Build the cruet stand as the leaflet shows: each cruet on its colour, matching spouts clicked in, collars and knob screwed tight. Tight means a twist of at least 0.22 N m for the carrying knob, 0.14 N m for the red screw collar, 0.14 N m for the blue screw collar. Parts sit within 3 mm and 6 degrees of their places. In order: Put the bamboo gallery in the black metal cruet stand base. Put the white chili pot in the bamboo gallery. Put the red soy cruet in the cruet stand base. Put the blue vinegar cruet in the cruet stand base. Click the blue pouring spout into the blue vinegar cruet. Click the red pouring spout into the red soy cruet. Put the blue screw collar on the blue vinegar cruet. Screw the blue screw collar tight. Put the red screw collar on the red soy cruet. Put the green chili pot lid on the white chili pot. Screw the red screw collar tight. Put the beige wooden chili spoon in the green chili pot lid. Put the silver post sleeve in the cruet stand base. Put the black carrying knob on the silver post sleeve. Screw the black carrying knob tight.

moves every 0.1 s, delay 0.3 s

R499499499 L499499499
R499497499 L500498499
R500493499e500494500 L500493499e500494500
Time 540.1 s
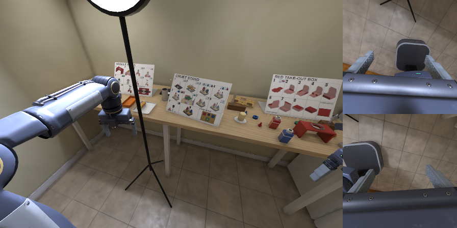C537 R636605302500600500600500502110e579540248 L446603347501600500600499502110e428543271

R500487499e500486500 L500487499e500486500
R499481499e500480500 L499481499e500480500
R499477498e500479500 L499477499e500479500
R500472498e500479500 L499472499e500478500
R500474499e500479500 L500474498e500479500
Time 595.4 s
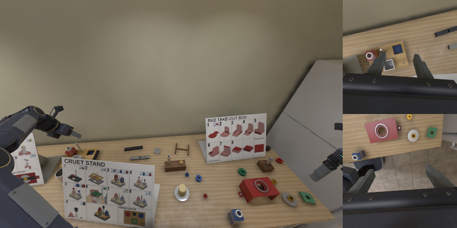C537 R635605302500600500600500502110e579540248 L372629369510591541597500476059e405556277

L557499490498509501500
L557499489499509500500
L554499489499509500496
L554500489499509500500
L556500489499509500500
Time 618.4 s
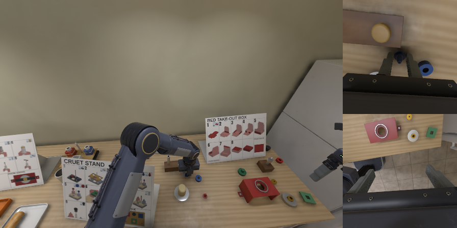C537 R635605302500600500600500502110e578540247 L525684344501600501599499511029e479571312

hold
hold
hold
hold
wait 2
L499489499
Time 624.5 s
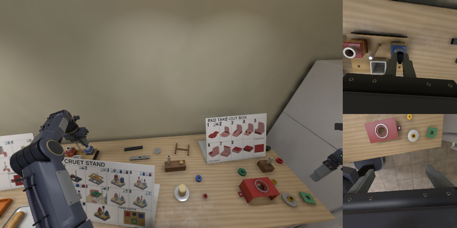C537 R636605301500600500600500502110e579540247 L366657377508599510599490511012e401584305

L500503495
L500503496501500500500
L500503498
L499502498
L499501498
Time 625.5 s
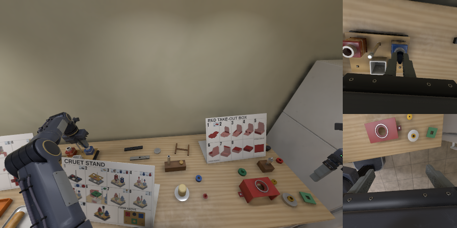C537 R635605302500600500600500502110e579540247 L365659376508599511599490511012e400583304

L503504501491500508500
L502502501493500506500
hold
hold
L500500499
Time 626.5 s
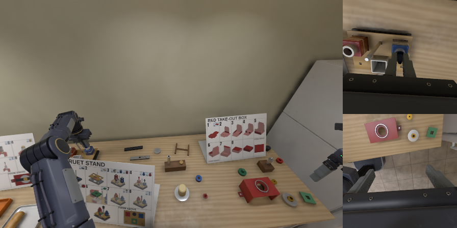C537 R635605301500600500600500502110e579540247 L365661376500600502599499512012e403586308

L500501499
L500499499
L500497499
L500496499
L501496499
hold
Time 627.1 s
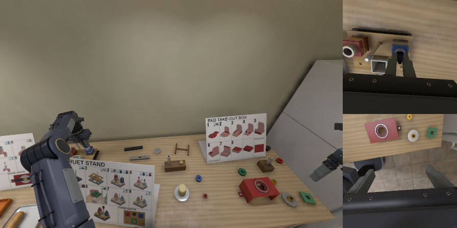C537 R635605302500600500600500502110e579540247 L365661376500600502599499512012e403586308

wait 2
L500499499
L500500498
L500501498
L500501499
hold
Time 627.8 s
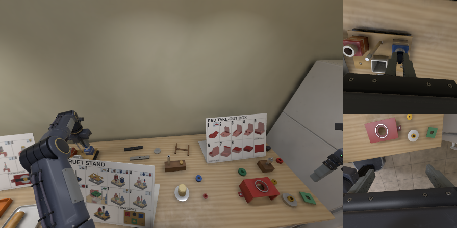C537 R636605301500600500600500502110e579540247 L366660376500600502599499512012e404585308

hold
L501499499500500500515
hold
L500499499
hold
L500498499
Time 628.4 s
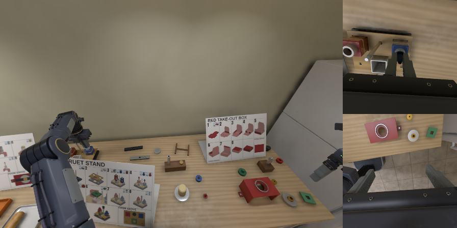C537 R635605301500600500600500502110e579540247 L366661376500600502599499512012e404586308

L500488499
L501475499
L503461498501497501500
L507451497502494501500
L516450494503493501500
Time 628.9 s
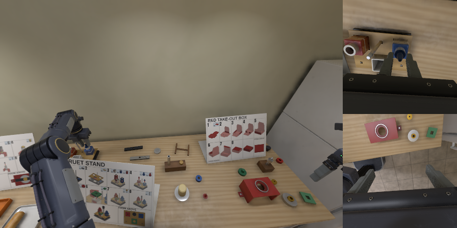C537 R636605301500600500600500502110e579540247 L366656376500600502599499512027e404584308

L526455490504492501505
L537466487504492501500
L546476485503492501500
L550488483503492501497
L550495482502493501500
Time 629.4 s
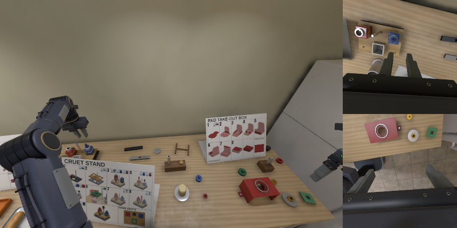C537 R635605301500600500600500502110e579540247 L374634373498600507597501523027e409570301

L551498482502494501500
L552499482502494502500
L552499481502494502500
L552499481503494501500
L551499481503494501500
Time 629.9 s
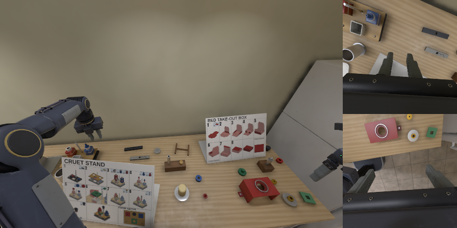C537 R635605302500600500600500502110e579540248 L401629365494599512593502536029e420552286

L550499481502494501500
L551499481502493501500
L551499482502493501500
L550500482502494501500
L550500481502494501500
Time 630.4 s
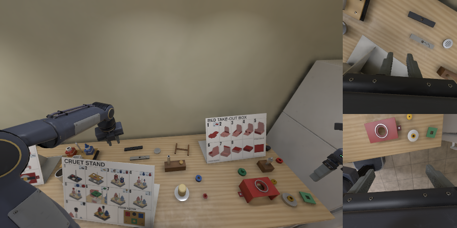C537 R635605302500600500600500502110e579540248 L430629356489598515588503547029e427544275

L550499480503494501500
L549499481502494501500
L550500481502493502500
L551500482502493502500e518500510
L551500482503494501500
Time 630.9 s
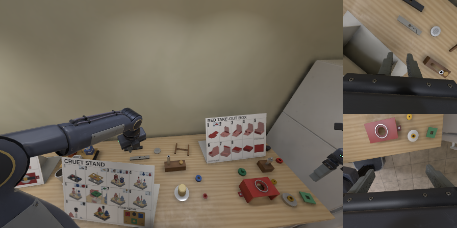C537 R635605302500600500600500502110e579540248 L457629346484597519582503557029e433541272

L551500481503494501500
L550499481502493501500
L551499481502493501500
L549499482502494501500
L550499481503494501500
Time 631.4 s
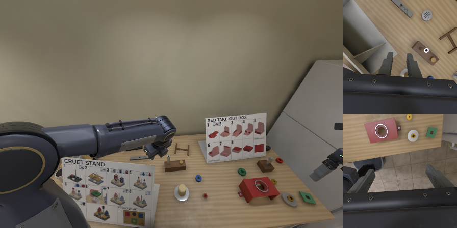C537 R635605302500600500600500502110e579540248 L488629336477595521573503568029e448541278

L551499481503494501500
L550499481502494501500
L550502481502494502500
L549506481503493502500
L546513483503493502500
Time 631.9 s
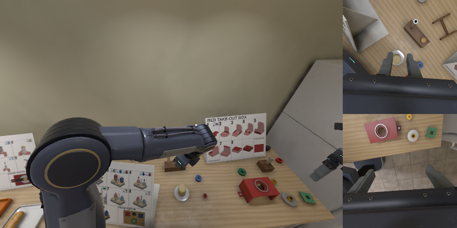C537 R635605302500600500600500502110e578540248 L513629328473594522565501576029e464543281

L543521484503492502500
L535532487503492502500
L529541488503492502500e541528504
L518547492502492502500
L510551495502493502500
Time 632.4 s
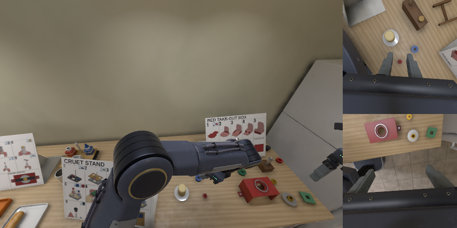C537 R635605302500600500600500502110e578540248 L539636319465591522554500584029e489552281

L503553497502494502500
L500551498502494502500
L499541499
L498530499
L497516499
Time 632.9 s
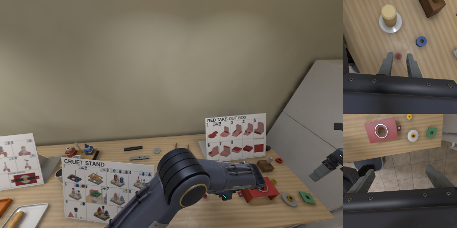C537 R635606302500600500600500502110e578540248 L547664316457588520542499591029e508568283

L499504500
hold
L499499499
L498501499
L497509499
